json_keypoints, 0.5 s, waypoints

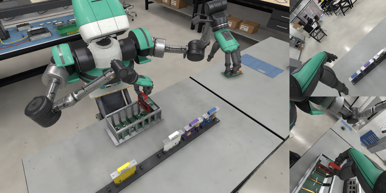R 319 92 191, 3 3 -100, -12 99 2, 9, tips 14 34 124, 24 58 125, 7 59 126, -10 43 56, -22 41 51. L 480 361 366, 0 0 -100, -100 0 0, 96, tips 15 12 123, 21 -106 124, 4 -106 125, -13 -107 122, -28 -104 102. Camera 911 -172 773, -67 31 -68, 43 90 -2
{"right": {"points": [315.1, 88.5, 311.0, 320.8, 77.2, 190.7, 317.1, 106.2, 191.4], "thumb": [14.4, 34.3, 124.4], "index": [23.7, 58.2, 125.3], "middle": [7.0, 59.0, 125.5], "ring": [-10.0, 42.7, 55.8], "little": [-21.7, 41.4, 50.7]}, "left": {"points": [479.7, 360.5, 485.6, 421.6, 360.6, 365.6, 537.6, 360.5, 365.6], "thumb": [15.0, 12.0, 123.1], "index": [21.1, -105.7, 124.2], "middle": [4.0, -106.2, 125.3], "ring": [-12.6, -106.9, 121.5], "little": [-28.1, -104.4, 102.2]}}

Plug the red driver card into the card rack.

{"right": {"points": [313.9, 87.6, 299.0, 318.8, 81.8, 178.9, 316.3, 101.7, 179.5], "thumb": [17.4, 48.3, 120.4], "index": [22.3, 50.9, 122.7], "middle": [6.5, 53.2, 122.9], "ring": [-10.1, 42.6, 55.8], "little": [-21.3, 41.4, 50.8]}, "left": {"points": [479.7, 360.4, 485.6, 421.7, 360.5, 365.6, 537.7, 360.4, 365.5]}}
